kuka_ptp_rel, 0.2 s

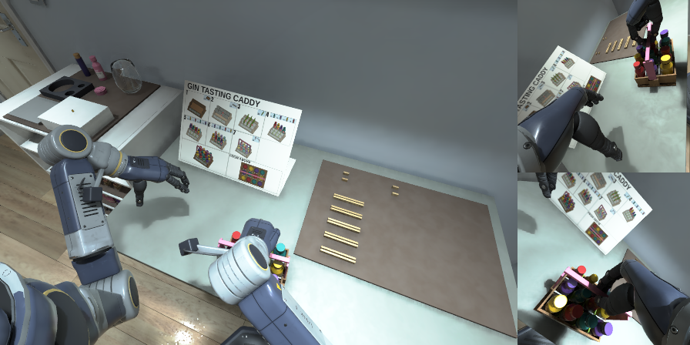R joints -91 15 32 109 -42 -101 50, 327 49 146, 0 -1 -100, 99 -12 0, 4, tips 16 34 124, 24 54 125, 9 53 124, -11 43 56, -22 41 51. L joints 43 29 -13 97 50 -115 -65, 427 299 183, 0 0 -100, -50 87 0, 96, tips 15 12 123, 21 -106 124, 4 -106 125, -13 -107 122, -28 -104 102. Torso joints 634. Base. Camera 108 10 710, 63 8 -78, 12 -99 0

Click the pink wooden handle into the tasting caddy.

R: PTP_REL {A1 -0.11, A2 -0.38, A3 -0.01, A4 -0.15, A5 0.22, A6 0.25, A7 0.45}
R: GRIP(0.0)
R: SET_thumb({thumb_x 2.6, thumb_y 8.5, thumb_z -4.9})
R: SET_index({index_x -0.6, index_y -4.0, index_z -1.8})
R: SET_middle({middle_x -0.6, middle_y -3.7, middle_z -2.8})
